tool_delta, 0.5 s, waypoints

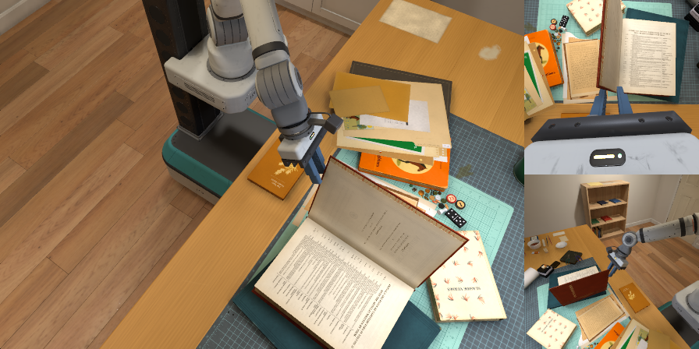R 118 719 411, 40 87 -30, -49 -8 -87, 19. Camera 937, 0 87 49, 100 0 0

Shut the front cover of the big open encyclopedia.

R492589515500500564517
